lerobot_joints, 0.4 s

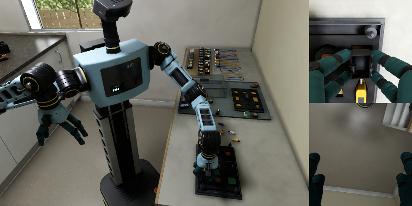R joints 146 84 -113 124 114 -113 -11, 329 -335 389, 0 0 -100, 57 82 0, 112, tips 19 -66 131, 19 66 131, -19 66 131, -19 -66 131. L joints 48 17 -52 69 -135 94 -98, 541 131 53, 0 0 -100, -70 -71 0, 26, tips 18 22 130, 19 -21 131, -19 -20 131, -19 22 131. Torso joints 751. Base. Camera 942 -360 881, -69 43 -58, 56 83 -5
{"right_j1.pos": 146.4, "right_j2.pos": 83.9, "right_j3.pos": -113.3, "right_j4.pos": 124.0, "right_j5.pos": 114.0, "right_j6.pos": -113.4, "right_j7.pos": -11.1, "right_grip.pos": 100, "right_thumb_x.pos": 18.6, "right_thumb_y.pos": -65.9, "right_thumb_z.pos": 131.1, "right_index_x.pos": 18.6, "right_index_y.pos": 65.8, "right_index_z.pos": 131.2, "right_middle_x.pos": -18.6, "right_middle_y.pos": 65.8, "right_middle_z.pos": 131.2, "right_ring_x.pos": -18.6, "right_ring_y.pos": -65.7, "right_ring_z.pos": 131.2, "left_j1.pos": 48.4, "left_j2.pos": 17.3, "left_j3.pos": -51.5, "left_j4.pos": 69.1, "left_j5.pos": -134.8, "left_j6.pos": 93.7, "left_j7.pos": -98.0, "left_grip.pos": 24, "left_thumb_x.pos": 18.1, "left_thumb_y.pos": 21.8, "left_thumb_z.pos": 130.2, "left_index_x.pos": 18.6, "left_index_y.pos": -20.7, "left_index_z.pos": 130.6, "left_middle_x.pos": -18.6, "left_middle_y.pos": -20.5, "left_middle_z.pos": 130.6, "left_ring_x.pos": -18.6, "left_ring_y.pos": 22.0, "left_ring_z.pos": 130.6, "t1.pos": 750.7, "forward.pos": 0.0, "left.pos": 0.0, "turn_left.pos": 0.0}

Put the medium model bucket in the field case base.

{"right_j1.pos": 146.4, "right_j2.pos": 83.9, "right_j3.pos": -113.3, "right_j4.pos": 124.1, "right_j5.pos": 113.9, "right_j6.pos": -113.4, "right_j7.pos": -11.1, "right_grip.pos": 100, "right_thumb_x.pos": 18.6, "right_thumb_y.pos": -65.8, "right_thumb_z.pos": 131.2, "right_index_x.pos": 18.6, "right_index_y.pos": 65.7, "right_index_z.pos": 131.2, "right_middle_x.pos": -18.6, "right_middle_y.pos": 65.7, "right_middle_z.pos": 131.2, "right_ring_x.pos": -18.6, "right_ring_y.pos": -65.7, "right_ring_z.pos": 131.2, "left_j1.pos": 47.0, "left_j2.pos": 16.0, "left_j3.pos": -50.4, "left_j4.pos": 67.4, "left_j5.pos": -136.8, "left_j6.pos": 92.8, "left_j7.pos": -99.3, "left_grip.pos": 10, "left_thumb_x.pos": 18.1, "left_thumb_y.pos": 10.7, "left_thumb_z.pos": 126.7, "left_index_x.pos": 18.6, "left_index_y.pos": -3.0, "left_index_z.pos": 124.6, "left_middle_x.pos": -18.6, "left_middle_y.pos": -1.8, "left_middle_z.pos": 123.0, "left_ring_x.pos": -18.6, "left_ring_y.pos": 3.9, "left_ring_z.pos": 124.7, "t1.pos": 751.0, "forward.pos": -0.1, "left.pos": 0.1, "turn_left.pos": 0.0}
